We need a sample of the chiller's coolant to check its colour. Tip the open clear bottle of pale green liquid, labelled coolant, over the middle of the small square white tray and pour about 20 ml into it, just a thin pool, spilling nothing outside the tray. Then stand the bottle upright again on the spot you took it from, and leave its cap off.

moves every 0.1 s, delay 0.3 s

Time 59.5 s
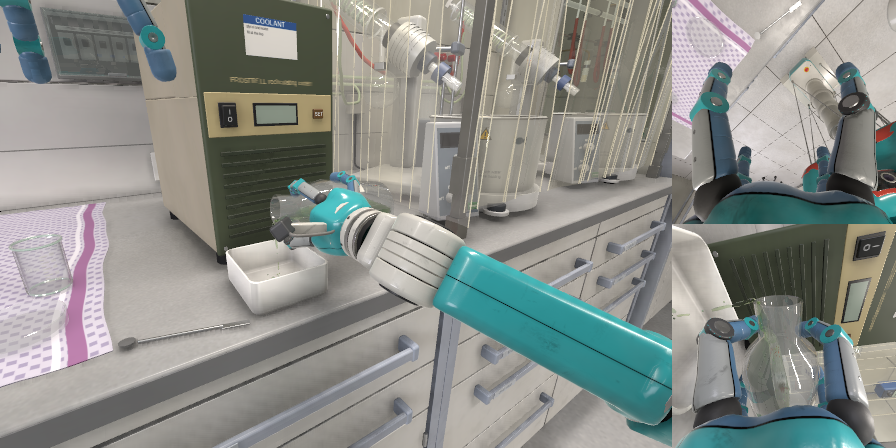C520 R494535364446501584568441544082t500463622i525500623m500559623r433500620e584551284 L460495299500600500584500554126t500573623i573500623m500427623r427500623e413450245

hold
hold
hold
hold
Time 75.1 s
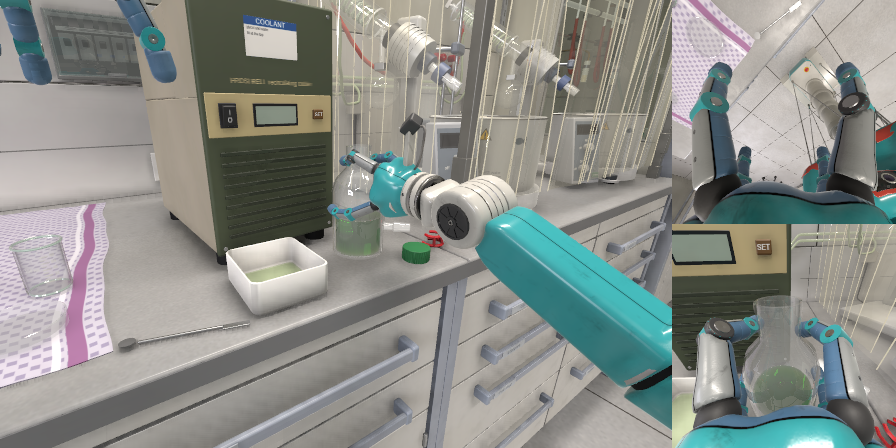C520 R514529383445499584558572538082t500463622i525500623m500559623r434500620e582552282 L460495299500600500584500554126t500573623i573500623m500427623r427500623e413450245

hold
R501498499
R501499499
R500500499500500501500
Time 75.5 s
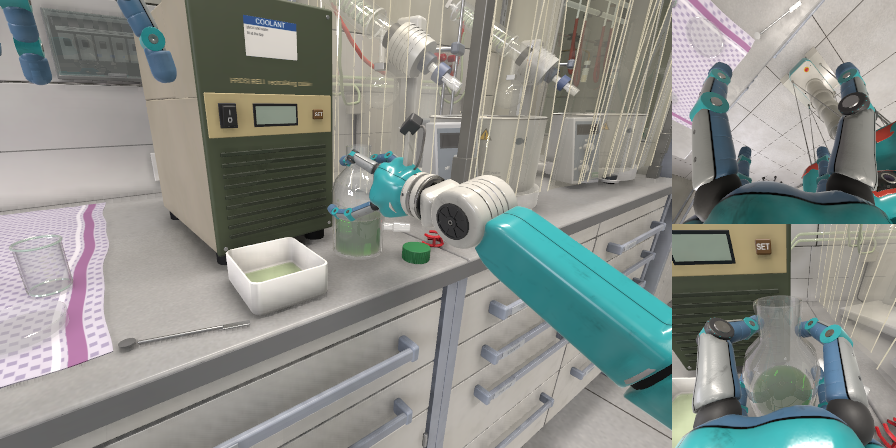C520 R514529383446499584558572538082t500463622i525500623m500559623r434500620e582552282 L460495299500600500584500554126t500573623i573500623m500427623r427500623e413450245

R500500499
R501501499
R501502498
R500502498
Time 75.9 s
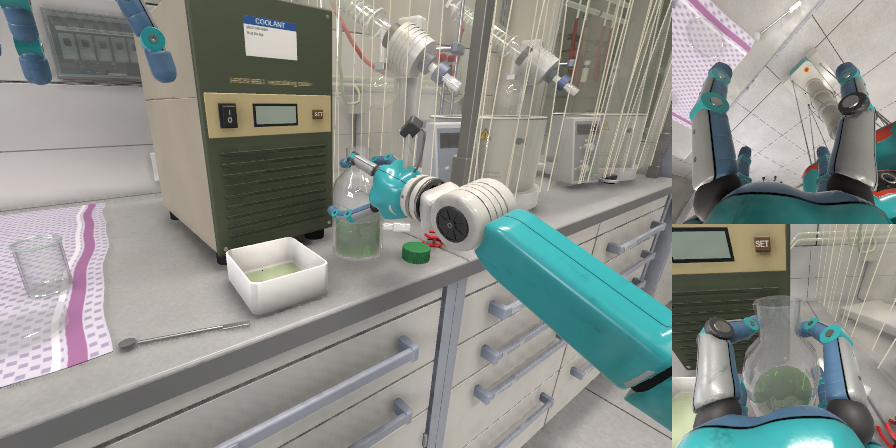C520 R514530383446498584557573538082t500463622i525500623m500559623r434500620e582553281 L460495299500600500584500554126t500573623i573500623m500427623r427500623e413450245

R500501498
R500500499
hold
R500498499
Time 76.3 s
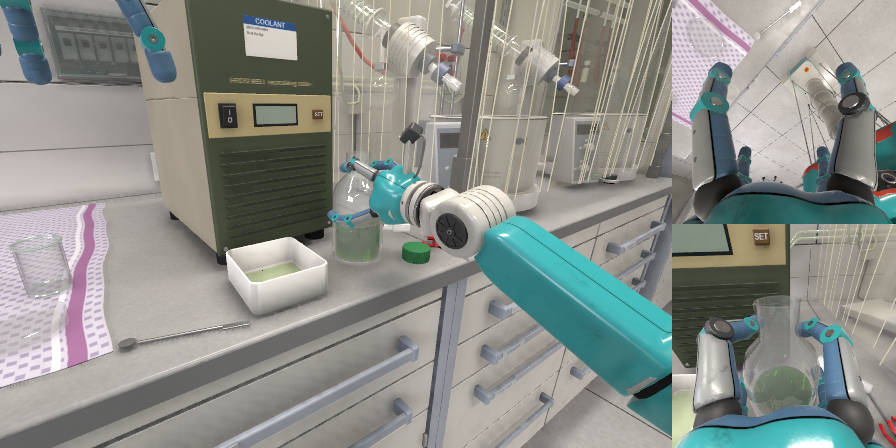C520 R514531383446498584557573539082t500463622i525500623m500559623r434500620e582553281 L460495299500600500584500554126t500573623i573500623m500427623r427500623e413450245

hold
hold
R501499499
hold
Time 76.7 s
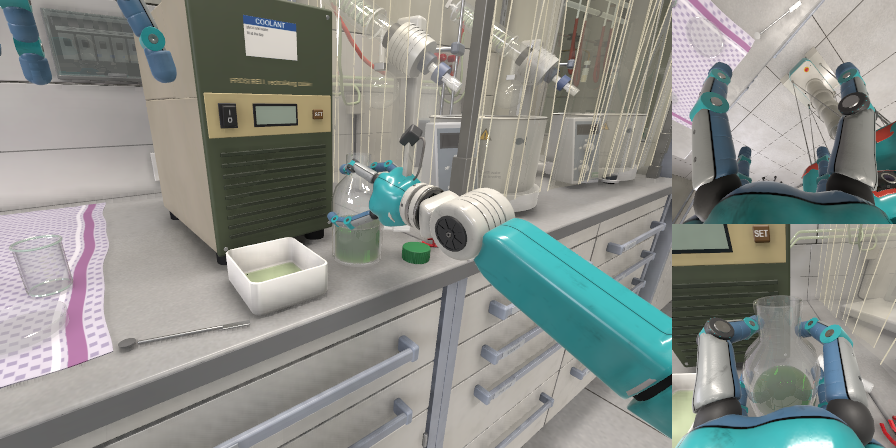C520 R511532382444498583557572539082t500463622i525500623m500559623r434500620e580553281 L459495298500600500583500556126t500573623i573500623m500427623r427500623e412451243

hold
hold
R501500499t500511497i476500490m500473499r530500502
Rt500501500i499500500m500500501r500500501
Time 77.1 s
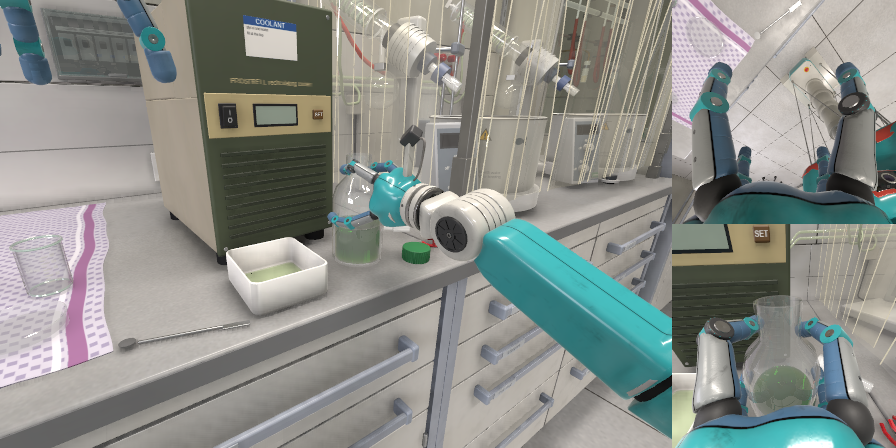C520 R511532382444498583556573540082t500463622i525500623m500559623r434500620e581553281 L459495298500600500583500556126t500573623i573500623m500427623r427500623e412451243

Rt500499500i501500500m500501500r499500500
R500500500t500497500i502500500m500502501r498500501
Rt500496500i503500500m500502501r498500501
Rt500488500i511500499m500506500r496500501
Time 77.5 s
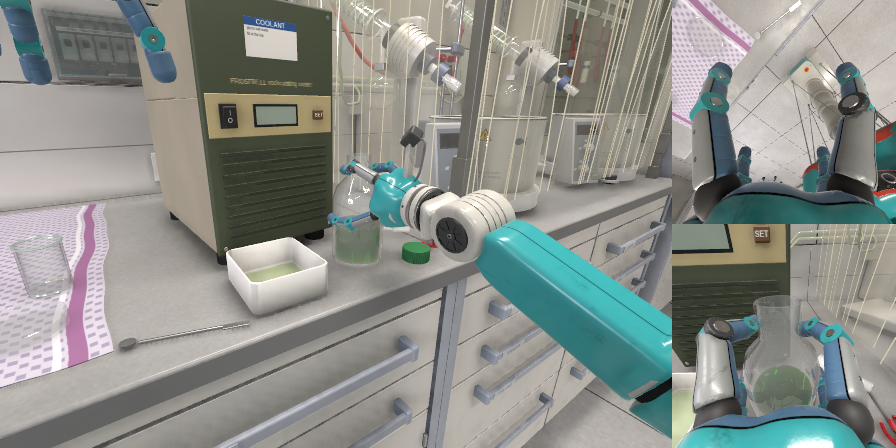C520 R511532382444498583556572540087t500462623i527500624m500563623r431500620e581553281 L459495298500600500583500556126t500573623i573500623m500427623r427500623e412451243

Rt500477500i528500499m500515498r490500499
Rt500470499i539500499m500522491r481500491
Rt500474498i541500497m500525486r476500485
Rt500477493i536500491m500526481r476500481
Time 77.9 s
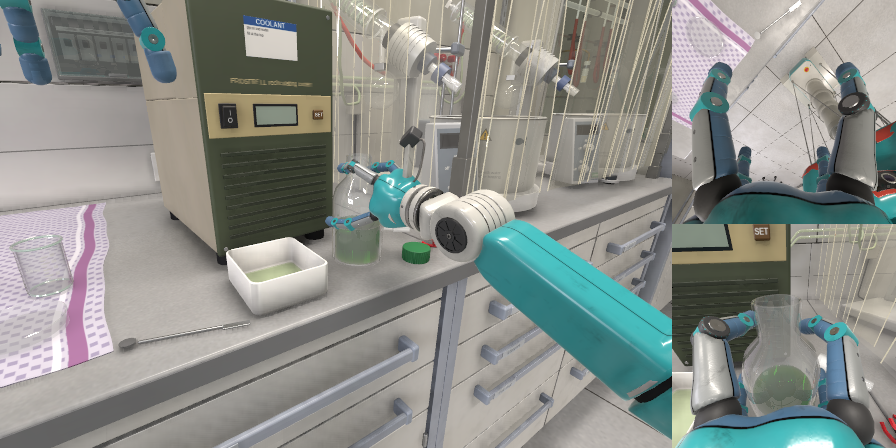C520 R511533382444498583557573539106t500450623i537500624m500570623r425500620e581553281 L459495298500600500583500556126t500573623i573500623m500427623r427500623e412451243

Rt500481491i525500489m500520484
Rt500487492i515500491m500511491r492500492
Rm500501499r500500499
Rm500496504r504500504
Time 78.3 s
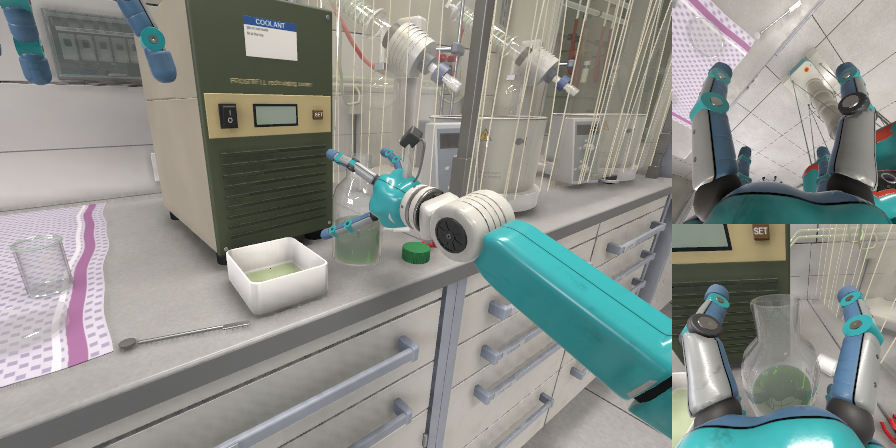C520 R511533382444498583556573539126t500419618i581500618m500599606r399500603e581553281 L459495298500600500583500556126t500573623i573500623m500427623r427500623e412451243

Rt500499499m500494505r505500505
Rm500493506r504500503
Rm500492506r505500504
Rm500493505r507500505
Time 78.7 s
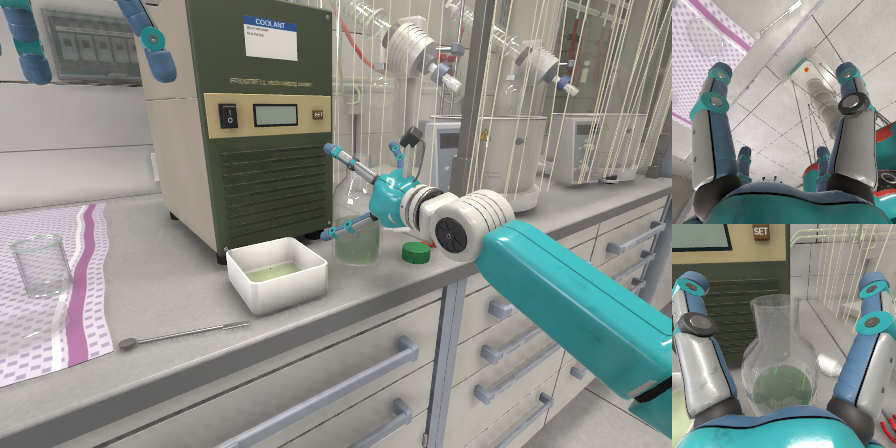C520 R511533382444498583556573539126t500411613i589500613m500599606r402500606e581553281 L459495298500600500583500556126t500573623i573500623m500427623r427500623e412451243

Rr507500504
Rm500497502r505500503
hold
hold
